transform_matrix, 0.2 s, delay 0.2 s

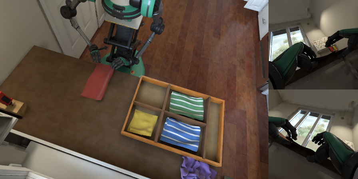R 406 -56 741, 80 56 -21, 17 12 98, 60, tips 15 9 124, 21 84 126, 4 84 125, -13 85 122, -28 87 109. L 402 47 740, 80 -56 -21, -17 12 -98, 16, tips 15 -29 124, 21 -58 125, 4 -62 125, -13 -62 122, -28 -60 109. Base. Camera 1083 360 1764, -47 -8 -88, -30 95 7
right matrix: -0.575 0.169 0.800 0.406 0.818 0.119 0.563 -0.056 0.000 0.978 -0.206 0.741; gripper: 0.060; thumb: 0.015 0.009 0.124; index: 0.021 0.084 0.126; middle: 0.004 0.084 0.125; ring: -0.013 0.085 0.122; little: -0.028 0.087 0.109
left matrix: -0.576 -0.167 0.800 0.402 -0.817 0.121 -0.564 0.047 -0.002 -0.978 -0.206 0.740; gripper: 0.016; thumb: 0.015 -0.029 0.124; index: 0.021 -0.058 0.125; middle: 0.004 -0.062 0.125; ring: -0.013 -0.062 0.122; little: -0.028 -0.060 0.109
base: 0.000 0.000 0.000

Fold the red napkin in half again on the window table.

right thumb: 0.015 0.010 0.124; middle: 0.004 0.085 0.125; little: -0.027 0.087 0.109
left matrix: -0.577 -0.167 0.800 0.402 -0.817 0.121 -0.564 0.047 -0.002 -0.979 -0.206 0.739; gripper: 0.001; thumb: 0.015 -0.037 0.124; index: 0.021 -0.050 0.125; middle: 0.004 -0.053 0.125; ring: -0.013 -0.054 0.122; little: -0.028 -0.053 0.109
